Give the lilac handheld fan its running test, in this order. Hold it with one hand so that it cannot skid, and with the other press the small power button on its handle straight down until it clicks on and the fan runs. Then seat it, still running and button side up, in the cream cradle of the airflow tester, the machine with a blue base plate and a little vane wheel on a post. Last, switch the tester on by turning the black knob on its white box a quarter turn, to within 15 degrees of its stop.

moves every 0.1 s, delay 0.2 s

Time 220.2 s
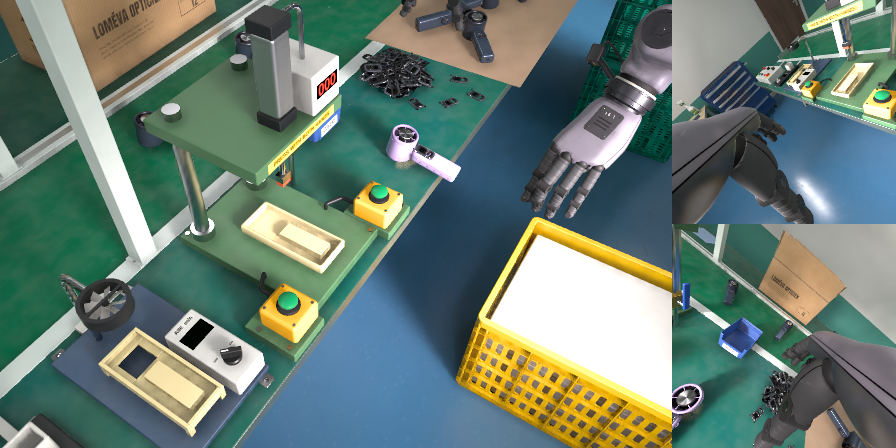C549 R549640509500600500416500554096t515488623i526605624m505606625r484606622l460602603e646558496 L584645398499600501579500561096t515512623i526395624m505394625r484394622l460398603e658578351

hold
Rt507504501i500503499m500501500
Rt537526501i501509496m500509499r500504499
Rt558557487i503525486m500522495r499514495l499505497
Rt551582467i504532477m500539482r497528485l498510493
Rt511589453i504530475m500536479r497531480l496517486
Rt486562463i502516485l496517484
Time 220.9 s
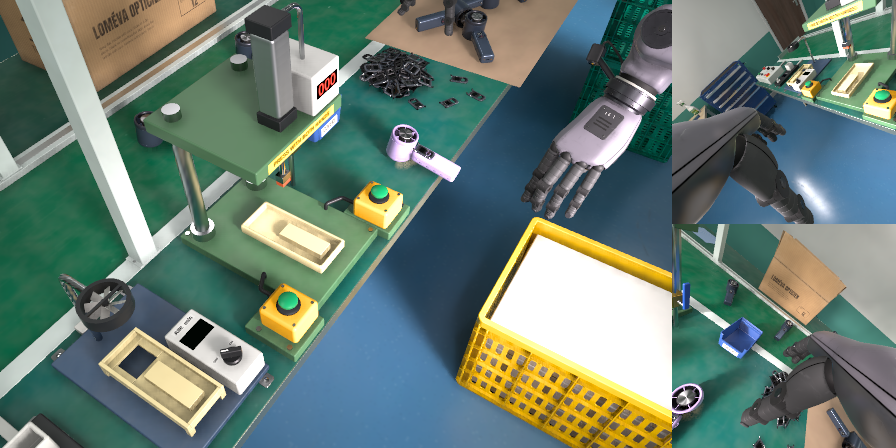C549 R549640509500600500416500554082t564524619i528621617m505622623r483615619l460605602e646558496 L584645398499600501579500561096t515512623i526395624m505394625r484394622l460398603e658578351

Ri501504495m500507493r499509492l498507493
Rt489508497i500498503m500499501l500502498
Rt494495506i497473521m500478514r501490508l500499501
Rt491480512i494441528m500426517r505448520l505477514
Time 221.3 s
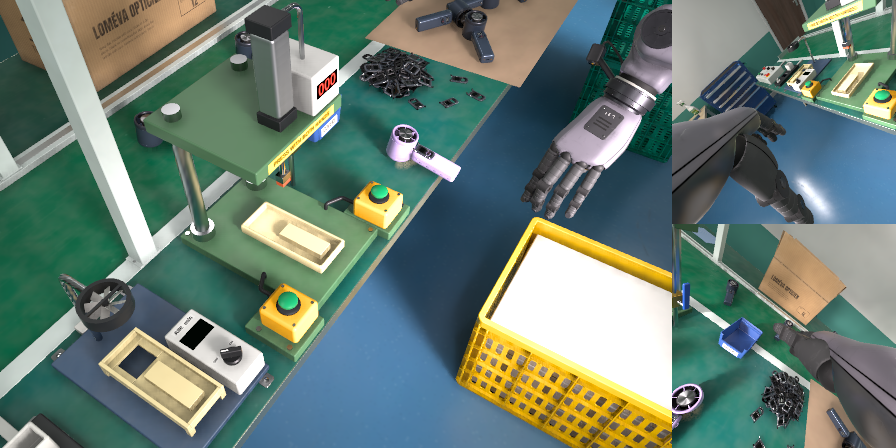C549 R549640509500600500416500554031t563599576i530640600m505651604r480642601l456620589e646558496 L584645398499600501579500561096t515512623i526395624m505394625r484394622l460398603e658578351

Rt480467511i492419520m500400482r508409497l514436509
Rt468457501i494433505m500421455r507414459l516422477
Rt471457492m500465455r503451448l511446458
Rt476462482i498481496l503480465
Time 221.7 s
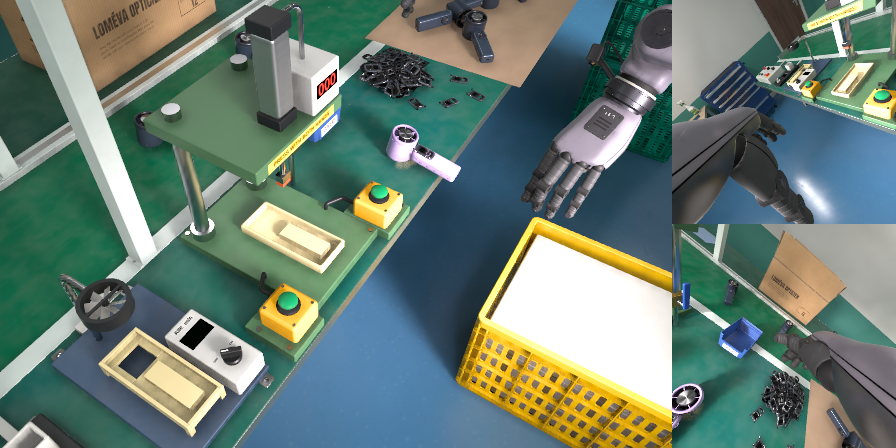C549 R549640509500600500416500554000t553589590i524587629m505578620r485588620l462592604e646558496 L584645398499600501579500561096t515512623i526395624m505394625r484394622l460398603e658578351

Rt481467476i499491498m500499494
Rt484470476i500497499r500500496l500500495
Rt485460480l500501496
Rt491457510 Lr501511501l500502501
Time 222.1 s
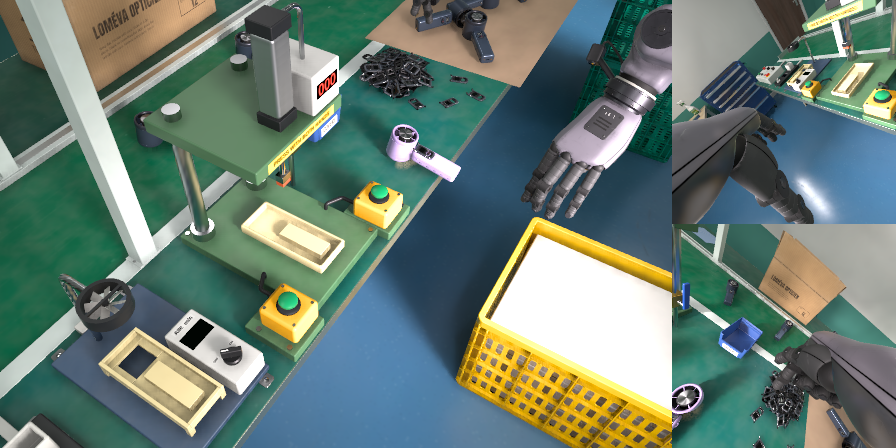C549 R549640509500600500416500554000t538587602i521551626m505544575r489540568l473537563e646558496 L584645398499600501579500561096t515512623i526395624m505394625r484394622l460398603e658578351

Rt493469519i501507503l500500499 Lr504542494l505524507
Rt492468520 Lr505563467l511553495
Rt492469519 Lr504551447l512561467
Rt494471518i501512507 Lr501523457l507539453
